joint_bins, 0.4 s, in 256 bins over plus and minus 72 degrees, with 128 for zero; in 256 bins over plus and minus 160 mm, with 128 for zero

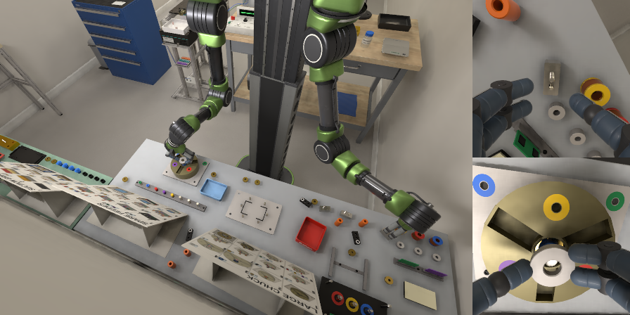R joints -7 -9 119 -35 -99 -112, 413 -230 919, -3 7 -100, -34 94 8, 30, tips 0 -24 129, 12 22 130, -12 23 130. L joints 60 20 85 -40 -100 -101, 276 692 924, 0 0 -100, -85 53 0, 34, tips 0 26 146, 12 -25 146, -12 -25 146. Torso joints 700. Base. Camera 798 337 1808, -48 -32 -81, -50 86 -4

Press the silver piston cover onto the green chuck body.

128 128 127 128 129 129 30 128 128 128 128 128 128 128 128 128 128 128 128 128 128 128 70 128 128 128 128 128 128 128 128 128 128 128 128 128
